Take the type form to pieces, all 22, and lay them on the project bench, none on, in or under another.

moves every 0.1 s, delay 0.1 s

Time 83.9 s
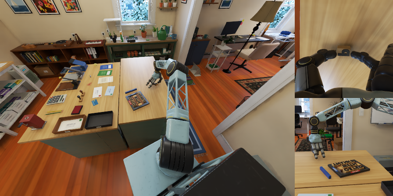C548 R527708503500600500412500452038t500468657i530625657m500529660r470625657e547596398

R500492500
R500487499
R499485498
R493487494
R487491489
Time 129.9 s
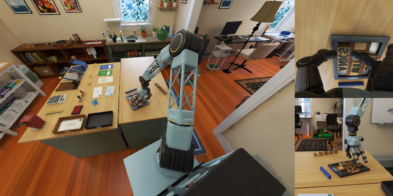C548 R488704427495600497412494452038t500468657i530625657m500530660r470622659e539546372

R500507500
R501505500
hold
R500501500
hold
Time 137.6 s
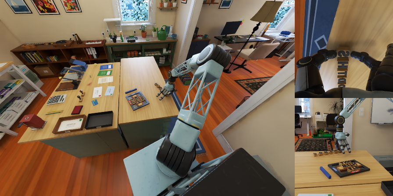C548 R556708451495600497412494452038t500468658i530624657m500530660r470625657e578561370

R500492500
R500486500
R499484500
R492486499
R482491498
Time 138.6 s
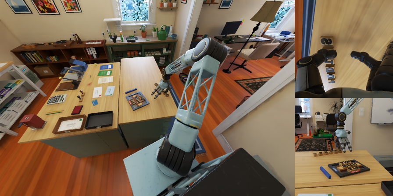C548 R538700450496600498412495452038t500468658i530624657m500530660r470625657e569554369

R443500496
R443500495501500499500
R445500495
R445499495
R444499495500500499500e469501507
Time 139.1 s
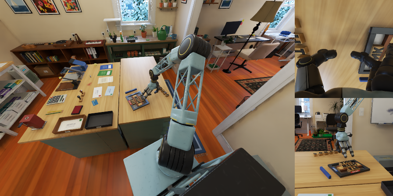C548 R509700448498600499412497452038t500468658i530624657m500530660r470625657e552552374

R444499495
R444499494501500499500
R445499495
R445500494
R449503495500499500500
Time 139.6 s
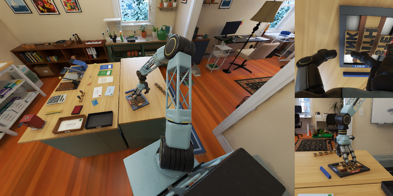C548 R482700446499600499412499453038t500468658i530624657m500530660r470625657e535552378

R455505495501499499500
R465506497
R474506498
R487508500
R495510500
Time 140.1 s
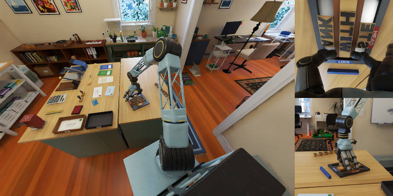C548 R463702445500600500412500452038t500468658i530624657m500530660r470625657e521556380

R500510499
R500508499
R500507500
R500505500
R500503500
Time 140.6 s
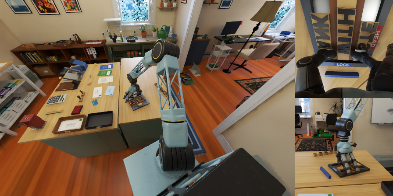C548 R462707445500600500412500452038t500468658i530624657m500530660r470625657e519558382

hold
R500500500
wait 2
Rt500504500m500496500
Rt500505500m500495500
Rt500505500m500495500
Rt500504500m500499500
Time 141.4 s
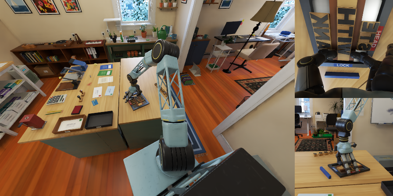C548 R462707445500600500412500452033t500471658i530624657m500527660r470625657e519559382

Rt500500499i500499501m500497499r500499501
Rt500501498i500494505m500494497r500494505
Ri500493506r500493506
Rt500503498i500492506r500493506
Ri500492506m500495499r500492506
Ri500492506r500492506
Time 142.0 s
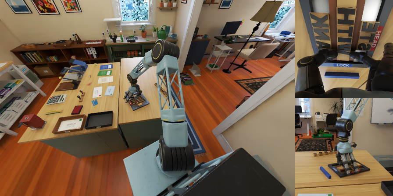C548 R462707445500600500412500452032t500471658i530618662m500526660r470619662e519559382

Ri500492505r500492506
Ri500492505r500492505
R500499500i500492505r500495503
R500497500i500493504
R500494500i500494503m500495498r500496502
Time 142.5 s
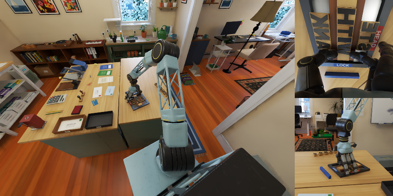C548 R462707445500600500412500452032t500471658i530606670m500526660r470607671e519559382

R500491500
R500490500
R500489500r500496502
R500487500
R500487500
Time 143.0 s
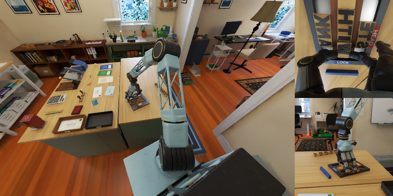C548 R462703445500600500412500452032t500471658i530600673m500526660r470603673e520556381

R500492500
hold
hold
R506497506
R512495513
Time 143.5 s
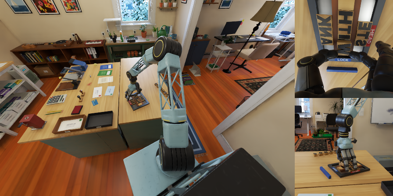C548 R462700445500600500412500452032t500471658i530600673m500526660r470600674e520555379

R520495522
R524497528
R529499534
R533500538
R535500540e521520513
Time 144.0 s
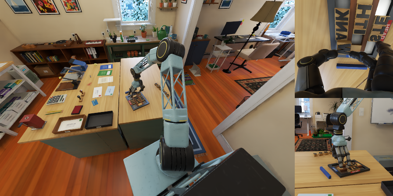C548 R472698456500600500412500452032t500471658i530600673m500526660r470600674e527558382

R536500540
R536500540
R535501540
R535501541
R534501540
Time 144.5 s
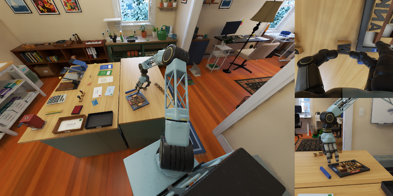C548 R490698476500600500412500452032t500471658i530600673m500526660r470600674e536568388

R532502537
R528505532
R522507526
R515508518
R507510509
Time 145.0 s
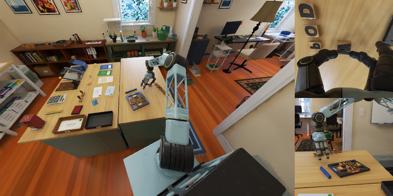C548 R506700493500600499412499452032t500471658i530600673m500526660r470600674e540581394

R502512503
R500513501
R500512500
R500510500
R499507499
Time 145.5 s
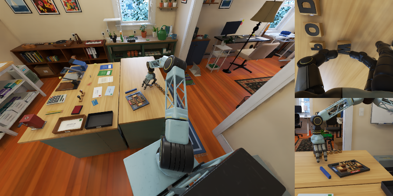C548 R508706495500600500412500452032t500471658i530600673m500526660r470600674e540586396

R500505500
hold
hold
R500500500
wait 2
Rt500501500m500497499
Rt500501500m500499500
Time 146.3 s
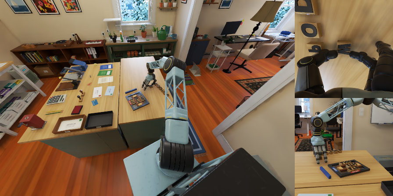C548 R508708495500600500412500452032t500471658i530600673m500526660r470600674e540588397

Rt500499500m500501500
hold
Rt500498500m500502500
Rt500498500m500502500
Rt500498500i500507496m500503500r500507496
Ri500514492r500515491
Ri500515490r500516490
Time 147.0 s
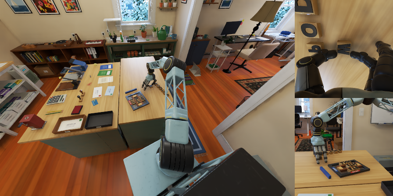C548 R508708495500600500412500452036t500469658i530601673m500528660r470601673e540588397

Ri500514491r500515489
Ri500511492r500511492
Ri500508494r500508494
Ri500504496
Rr500502498
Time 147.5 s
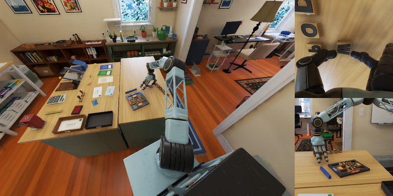C548 R508708495500600500412500452038t500468658i530622659m500530660r470623659e540588397

Ri500503497
Ri500503497
Ri500503497r500504496
Ri500503497
R500496499i500503497
R500492499i500503497
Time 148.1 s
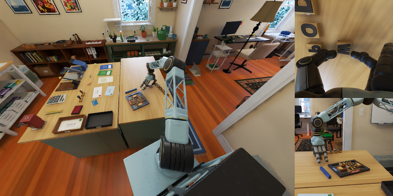C548 R508708495500600500412500452038t500468658i530620661m500530660r470622660e540588397

R500487500
R499485499i500503497
R496486493i500506494
R493489484
R488492474e504476490
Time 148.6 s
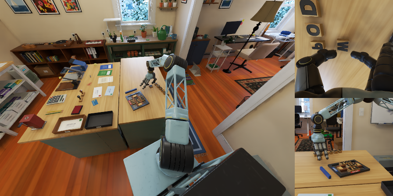C548 R507702493500600500412500452038t500468658i530618663m500530660r470622660e540583395

R485493466
R481495458
R480497453
R479499450
R479500451
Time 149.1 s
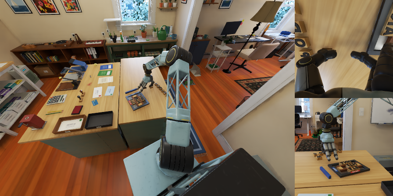C548 R498700474500600501412501452038t500468658i530619662m500530660r470622660e540569388

R478499450
R477499450
R477499450
R478499451
R478499451
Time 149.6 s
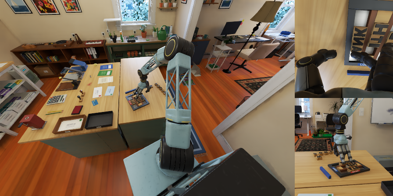C548 R486700449500600501412501452038t500468658i530619662m500530660r470622660e535554379

R479500452e489483485
R481503455
R483505460
R486506469
R490507478
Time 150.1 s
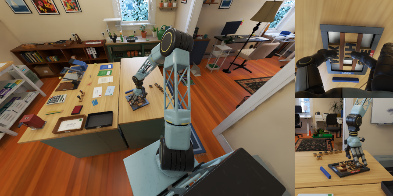C548 R476701427500600501412501452038t500468658i530619662m500530660r470622660e528545371

R495509488
R498510496
R499510500
R500509500
R500507500
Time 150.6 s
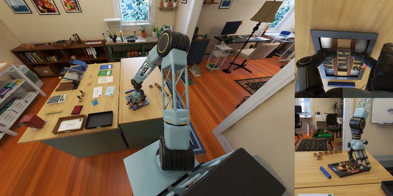C548 R474705423500600500412500452038t500468658i530619662m500530660r470622660e525545372

R501505500
hold
R500502500
hold
hold
